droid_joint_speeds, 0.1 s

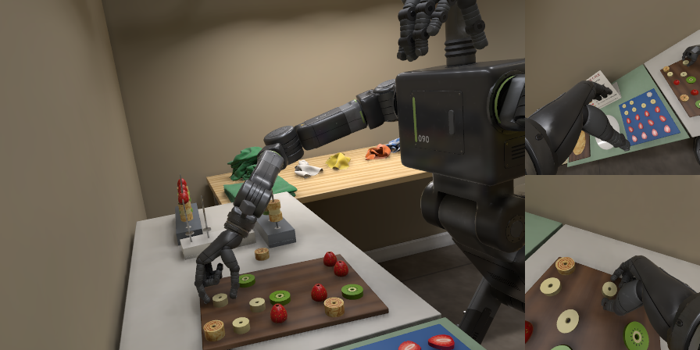R joints 74 26 -90 78 -139 51 -88, 621 -62 32, 10 36 -93, 97 -26 0, 26, tips 15 19 124, 15 75 125, 6 44 74, -10 40 66, -22 39 60. L joints 118 62 -56 104 91 -115 40, 363 329 483, 0 0 -100, -100 1 0, 96, tips 15 12 123, 21 -106 124, 4 -106 125, -13 -107 122, -28 -104 102. Torso joints 336. Base. Camera 785 761 480, -33 -91 -23, -92 37 -13

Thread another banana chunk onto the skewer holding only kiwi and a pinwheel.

[-0.01, 0.00, 0.00, -0.02, -0.01, -0.03, -0.01, 0.90, 0.000, 0.035, 0.000, 0.000, -0.044, 0.000, 0.000, 0.000, 0.000, 0.000, 0.000, 0.000, 0.000, 0.000, 0.000, 0.00, 0.00, 0.00, 0.00, 0.00, 0.00, 0.00, 0.00, 0.000, 0.000, 0.000, 0.000, 0.000, 0.000, 0.000, 0.000, 0.000, 0.000, 0.000, 0.000, 0.000, 0.000, 0.000, 0.000, 0.000, 0.000, 0.00]
